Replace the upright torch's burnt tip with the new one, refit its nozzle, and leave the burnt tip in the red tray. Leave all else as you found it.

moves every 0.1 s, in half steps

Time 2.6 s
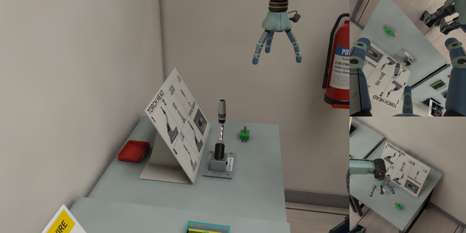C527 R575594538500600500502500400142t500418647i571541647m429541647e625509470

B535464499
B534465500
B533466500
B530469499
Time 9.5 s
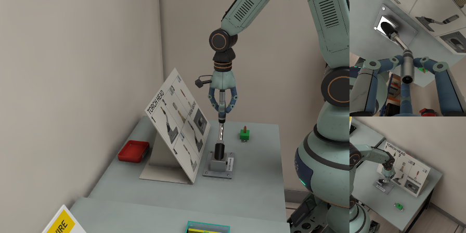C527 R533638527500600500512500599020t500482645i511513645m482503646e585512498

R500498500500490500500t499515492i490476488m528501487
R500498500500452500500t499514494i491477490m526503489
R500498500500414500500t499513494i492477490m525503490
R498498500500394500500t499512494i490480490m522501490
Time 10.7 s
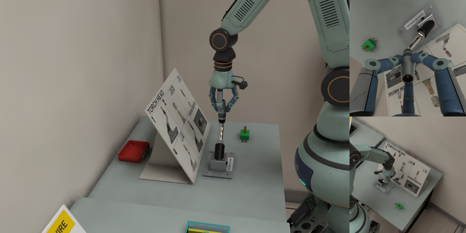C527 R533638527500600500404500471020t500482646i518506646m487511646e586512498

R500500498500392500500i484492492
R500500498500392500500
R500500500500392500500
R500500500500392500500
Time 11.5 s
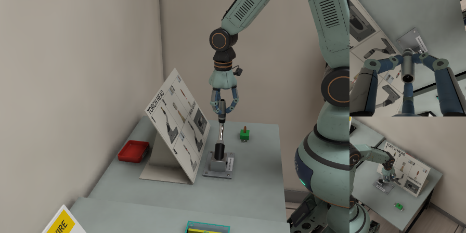C527 R533638527500600500535500406020t500482646i517507646m486510646e586512498

R500500500502398500500t500508497i488494494m508493496
R500500500502444500500t500503499i496498498m503498499
R500500500500496500500t500499500i501500500m500501500
R500500500500554500500t500497500i503501500m498502500
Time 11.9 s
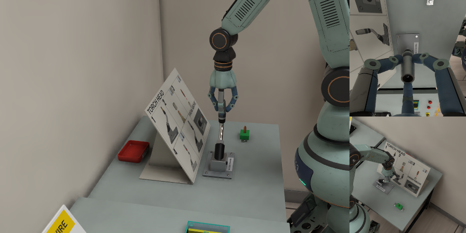C527 R533638527500600500570500429022t500481646i518508647m485510646e586512497

R500500500500598500500t500496500i503501500m498502500
R500500500500616500500
R500500502500618500500t500499500
R500500502500618500500i501502500m497500500
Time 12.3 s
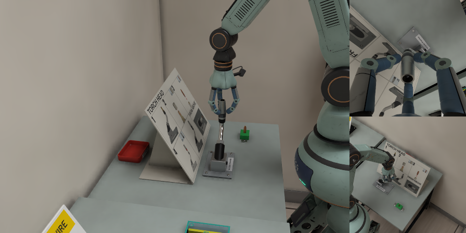C527 R533638527500600500498500400028t500477646i520509647m483512646e586512497

R500500500500620500500t500499500
R500500500500620500500i500502500m497500500
R500500500500620500500
R500500500500620500500i500501500
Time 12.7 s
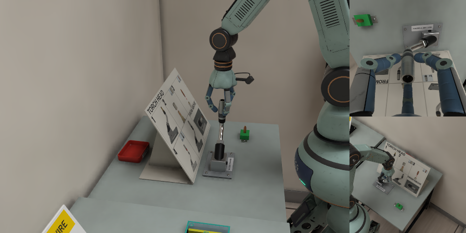C527 R533638527500600500420500440031t500476646i521511647m480512646e586512497

R500500498500618500500
R498500500500618500500
R498500500500620500500
R500500500500620500500
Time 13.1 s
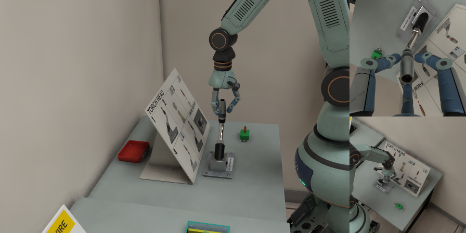C527 R533638527500600500403500525031t500476646i521512647m480512646e586512497

R502500500500618500500
R502500500500618502500
R500500500500618502500
R500500500500618500500
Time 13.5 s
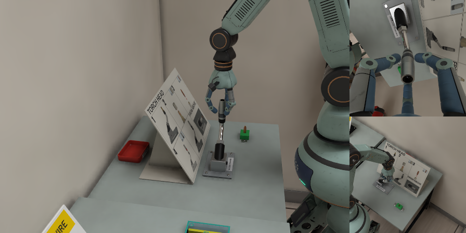C527 R533638527500600500459500591031t500476646i521512647m480512646e586512497

R500500500500620500500
R500500500500618500500
R502500500500620500500
R500500500500618500500
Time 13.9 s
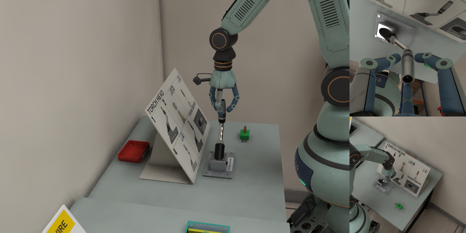C527 R533638527500600500546500589031t500476646i521512647m480512646e586512497

R500500500500620500500
R500500500500618500500
R500500500500618500500
R498500500500618500500
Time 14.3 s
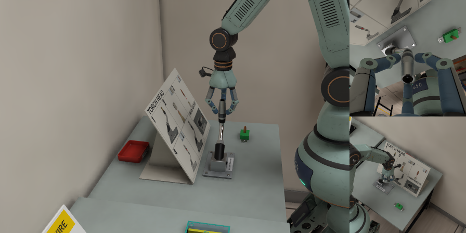C527 R533638527500600500598500519031t500476646i521512647m480512646e586512497

R498500500500612500500
R500500500500568500500
R500500500500526500500
hold
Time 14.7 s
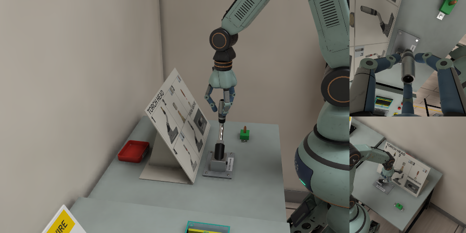C527 R533638527500600500594500466031t500476646i521512647m480512646e586512498

hold
R502500498500496500500t500504500i495498500m504498500
R504502498500492500500
R502502500500492500500t500504500i495498500m504498500
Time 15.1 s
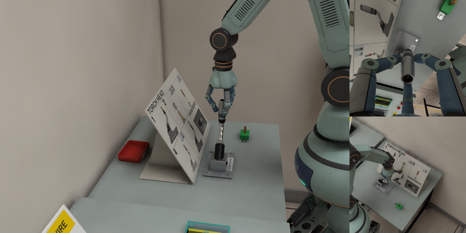C527 R534638527500600500595500468026t500479646i518510647m482511646e586512497

R500500500500486500500t500504500i495497500m504497500
R498500500500446500500t500499500i500499500m504497500
R500500500500404500500t500501500i498498499m500499500
R500500500500384500500t500505498i493495496m506498497
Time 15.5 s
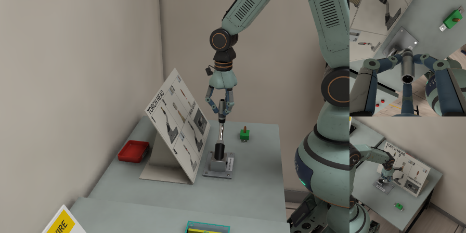C527 R534638527500600500600500508024t500479647i517511648m484508647e586512497

R500500500500382500500t500510496i487491493m512496494
R500500500500382500500t500513494i484488490m516494491
R500500500500380500500
R498500500500382500500t500511495m515494492
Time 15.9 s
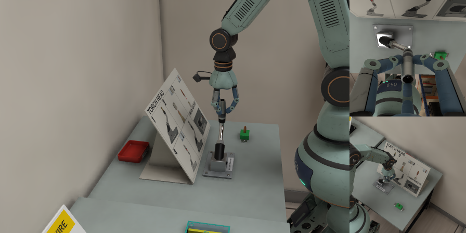C527 R534638527500600500556500583020t500482646i516510647m485508646e586512497

R498498500500382500500i485489491
R498498500500380500500
R498498500500382500500
R498498500498380500500
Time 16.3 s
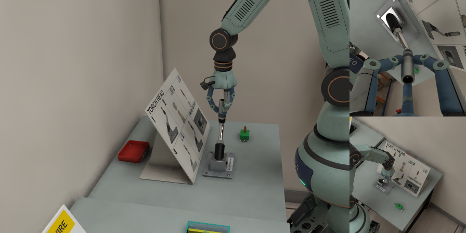C527 R534638527500600500470500595020t500482646i515510647m485509646e586512497

R500498498498382500500
R500498498500380500500
R500500498500380500500
R500500498500380500500
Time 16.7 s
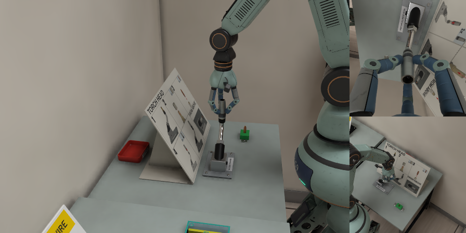C527 R534638527500600500407500536020t500482646i515510646m485509646e586512497

R500500498500380500500
R500500498500380500500
R500500498500382500500
R500500498500382500500
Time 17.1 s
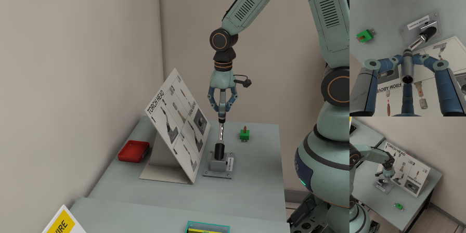C527 R533638527500600500414500449020t500482646i515510646m485509646e586512497

R500498498500380500500
R500498498500380500500
R500500500500382500500
R502498500500382500500
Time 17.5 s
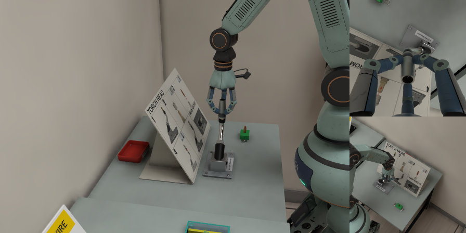C527 R533638527500600500486500401020t500482646i516510646m485509646e586512497

R502498500500382500500
R500500500500380500500
R500498500502388500500t500508497i489491494m512496495
R500498500502436500500t500503499i496497498m504499498
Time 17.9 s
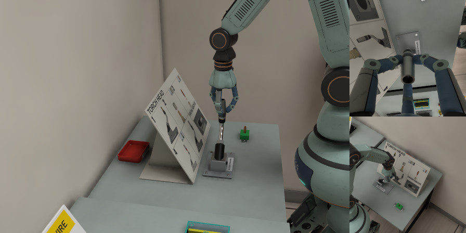C527 R533637527500600500567500426020t500482646i516510646m485509646e586512497

R500500500500494500500t500499500i501500500m499500500
R500500502500554500500t500497500i502502500m497501500
R502500502500598500500t500496500i503502500m497502500
R500500500500616500500m498501500
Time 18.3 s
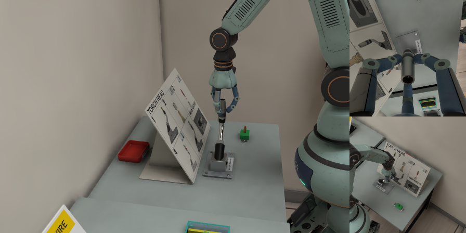C527 R534637527500600500542500409026t500479646i518511647m482511646e586512497

R500500500500620500500t500499500
R500500500500618500500i501501500m498500500
R500500500500618500500t500499500i501500500m498501500
R500500500500620500500t500499500
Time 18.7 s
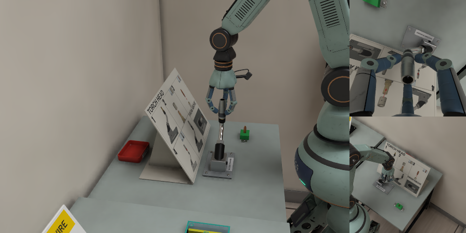C527 R534637527500600500455500411030t500477646i520512647m481511646e586512497

R500500500500620500500
R500500500500618500500
R500500500500618500500
R500500500500620500500
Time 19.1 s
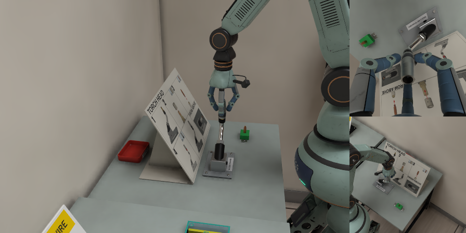C527 R534637527500600500402500480031t500476646i520512647m480512646e586512497

R500500500500620500500
R500500500500620502500
R500500500500618502500
R500500498500618500500
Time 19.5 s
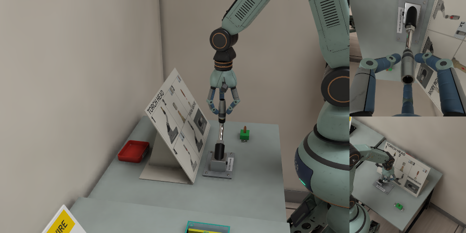C527 R534637527500600500423500564031t500476646i520512647m480512646e586512497

R500500498500620500500
R500500500500620500500
R500500500500618500500
R500500500500620500500
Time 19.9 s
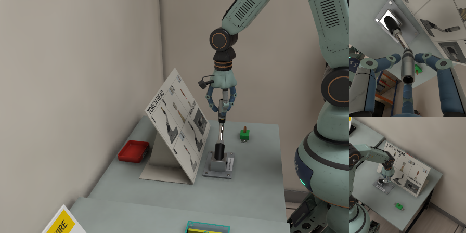C527 R533637527500600500502500600031t500476646i520512647m480512646e586512497

R500500500500620500500
R500500500500618500500
R500500500500618500500
R500500500500620500500
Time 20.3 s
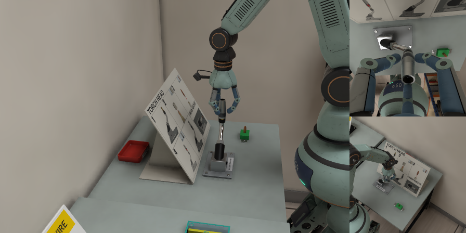C527 R533637527500600500580500560031t500476646i520512647m480512646e586512497

R500500500502618500500
R500500500502620500500
R500500500500612500500
R500500500500568500500
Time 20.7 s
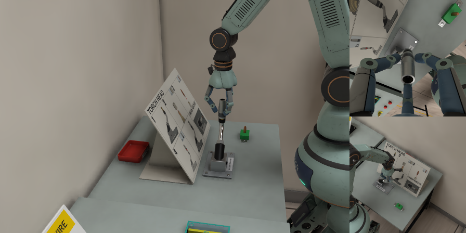C527 R533637527500600500597500477031t500476646i520512647m480512646e586512497

R500500500500524500500
hold
hold
R500500500500496500500t500504500i495497499m504498500
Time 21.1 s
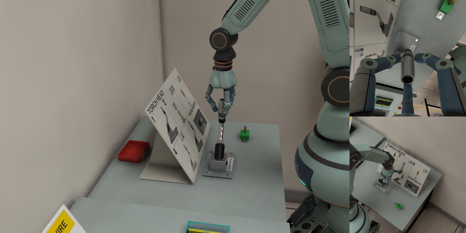C527 R533637527500600500594500466031t500476646i520512647m480512646e586512497

R500500500500494500500
R500500500500492500500t500504500i495497500
R500500500500484500500t500504500i499499500m504498500
R500500500500446500500t500499500i501500500m504498500
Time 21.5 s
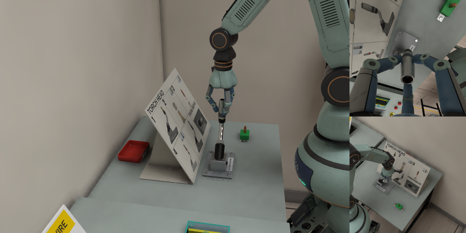C527 R534637527500600500596500473023t500480647i517510647m483510646e586512497

R500500500500404500500t500501500i498499499m500499500
R500500500500386500500t500505498i492495497m506497497
R500500500500382500500t500511496i486491494m511495494
R500500500500382500500t500512494i484489491m515492491
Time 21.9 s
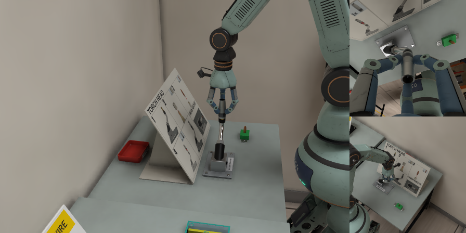C527 R534637527500600500587500550021t500481646i515511647m484508646e586512497

R500500500500380500500
R500498500500380500500t500511495m514493493
R500498500500382500500
R500498500498382500500
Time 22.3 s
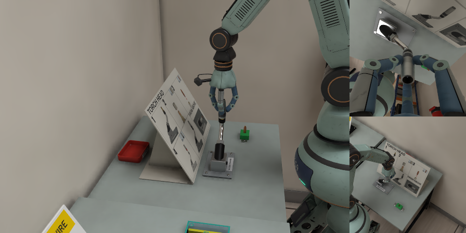C527 R533637527500600501514499599020t500482646i515510646m484508646e586512497

R500498498498382500500
R500498498500380500500
R502498500500380500500
R502498500500380500500
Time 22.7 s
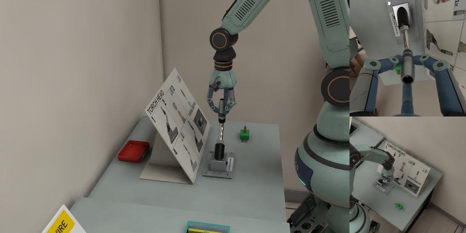C527 R534637527500600500432500573020t500482646i514511646m484508646e586512497

R500498498500380500500
R500498498500380500500
R500498500500380500500
R500498500500380500500
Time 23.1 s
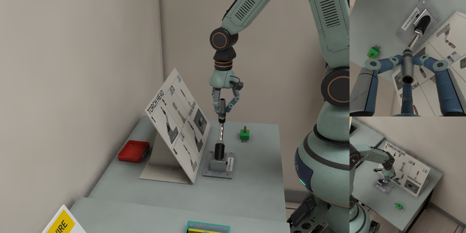C527 R533637527500600500400500492020t500482646i514511646m484508646e586512497

R500498500500382500500i487488492m515494493
R500500500500380500500
R502500500502382500500
R502498500502382500500
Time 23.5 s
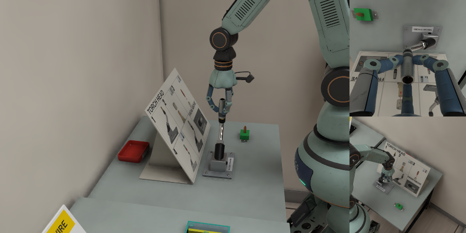C527 R534637527500600500444500417020t500482646i515510646m484508646e586512497

R502498500500380500500
R500498500500380500500
R500498500500380500500
R500498500500380500500
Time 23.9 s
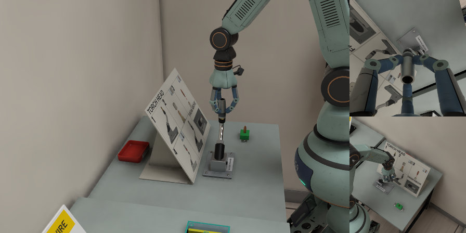C527 R534637527500600500531500405020t500482646i515510646m484508646e586512497

R502498502500390500500t500508496i490492494m511496495
R500498502500438500500t500503499i496497499m504499499
R500498500502494500500t500499500i501501500m499500500
R500500500502554500500t500497500i503501500m497502500
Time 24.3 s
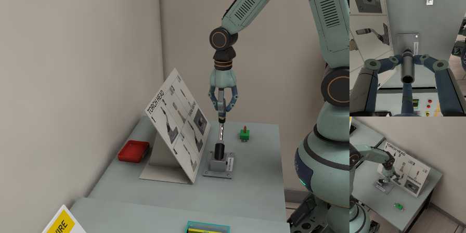C527 R534637527500600500570500429022t500481647i515511647m483509647e586512497

R500500500500596500500t500496500i504502500m497502500
R500500500500614500500
R500500500500620500500i502501500m498501500
R500500500500618500500i502500500
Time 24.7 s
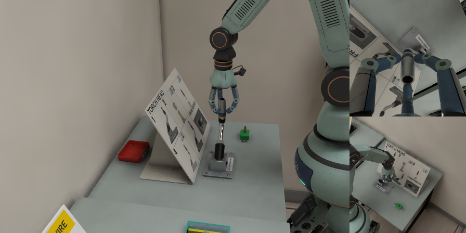C527 R534637527500600500497500400029t500477647i519512647m480511647e586512497

R500500500500618500500m499501500
R500500500500620500500t500499500
R500500500500620500500
R500500500500618500500
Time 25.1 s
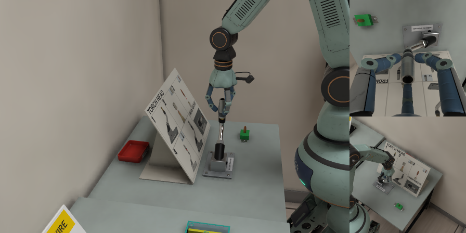C527 R534637527500600500421500439031t500476647i520512647m480511647e586512497

R500500500500620500500
R500500500500620500500
R500500498500618500500
R500500500500618502500
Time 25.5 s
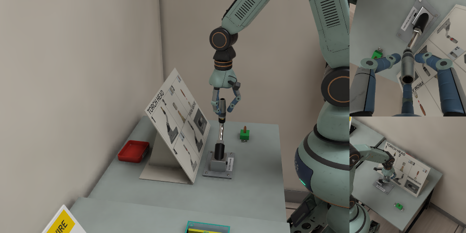C527 R534637527500600500403500525032t500476647i520512647m480511647e586512497

R500500500500618502500
R500500500500618500500
R500500500500618500500
R500500500500618500500
